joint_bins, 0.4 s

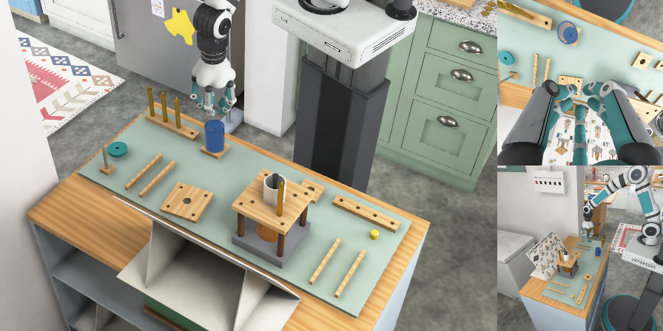R joints -7 21 113 0 46 -61, 537 62 277, 0 0 -100, 37 93 0, 26, tips 0 -21 147, 20 -6 146, 12 17 147, -12 17 146, -20 -6 147. Torso joints 878. Base. Camera 1360 1018 1333, -50 -50 -71, -72 69 2

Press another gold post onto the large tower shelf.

162 124 144 128 117 94 42 128 128 128 128 128 128 128 128 128 128 128 128 128 128 128 128 128 128 128
